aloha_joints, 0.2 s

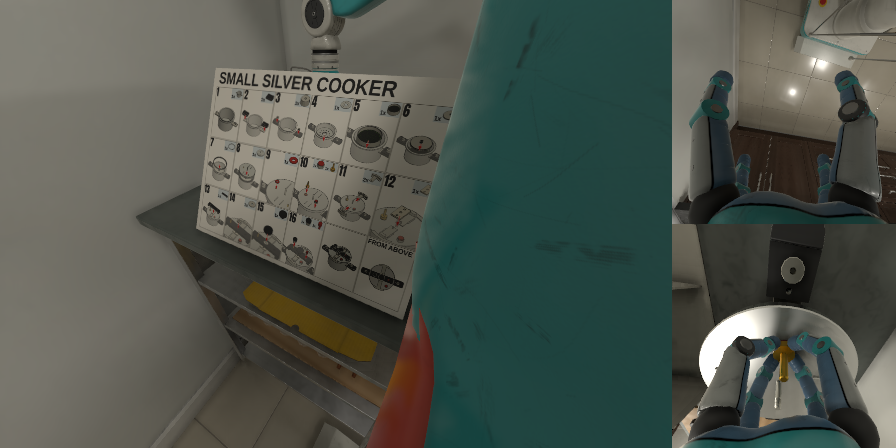R joints 67 86 -87 78 104 -68 127, 438 -580 130, -1 0 -100, -57 -82 0, 17, tips 0 -15 123, 15 0 123, 0 16 124, -16 0 123. L joints 62 82 -70 139 -97 79 -48, 301 297 156, 0 0 -100, -50 -87 0, 126, tips 0 73 123, 73 0 123, 0 -73 123, -73 0 123. Torso joints 505. Base. Head -60 38. Camera 119 -75 292, 39 -68 -62, -87 -50 0
[1.082, 1.424, -1.216, 2.430, -1.693, 1.379, -0.836, 1.00, 0.000, 0.073, 0.123, 0.073, 0.000, 0.123, 0.000, -0.073, 0.123, -0.073, 0.000, 0.123, 1.169, 1.508, -1.522, 1.355, 1.820, -1.188, 2.219, 0.14, 0.000, -0.015, 0.123, 0.015, 0.000, 0.123, 0.000, 0.016, 0.124, -0.016, 0.000, 0.123, 0.505, 0.000, 0.000, 0.000, -1.046, 0.662]

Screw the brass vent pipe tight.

[1.081, 1.425, -1.216, 2.429, -1.693, 1.378, -0.838, 1.00, 0.000, 0.073, 0.123, 0.073, 0.000, 0.123, 0.000, -0.073, 0.123, -0.073, 0.000, 0.123, 1.172, 1.505, -1.521, 1.352, 1.822, -1.192, 2.424, 0.02, 0.000, -0.006, 0.119, 0.003, 0.000, 0.117, -0.001, 0.001, 0.116, -0.002, 0.000, 0.116, 0.505, 0.000, 0.000, 0.000, -1.044, 0.663]
